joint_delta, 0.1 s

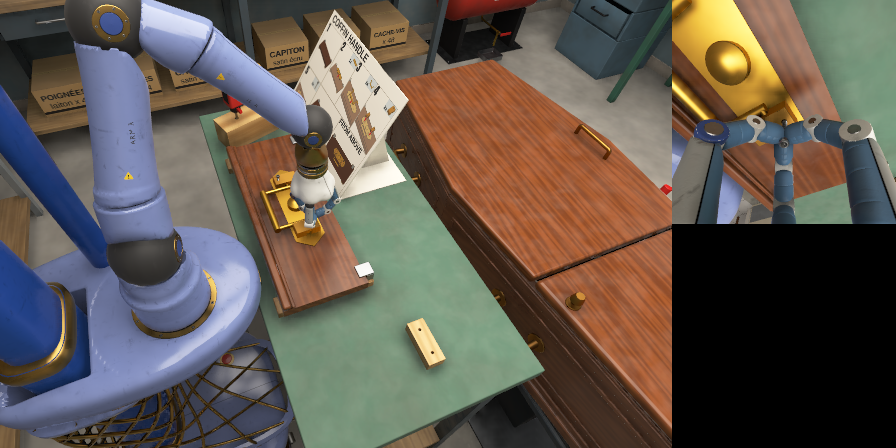R joints -75 22 -69 130 30 46 45, 378 80 82, 0 0 -100, 50 -87 0, 0, tips 0 -9 132, 8 4 132, -6 3 131. Torso joints 530. Base. Camera 187 -467 809, 25 56 -79, 92 -38 2

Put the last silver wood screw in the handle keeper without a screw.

R507504509502507495495500t500502499i497498498m502499499
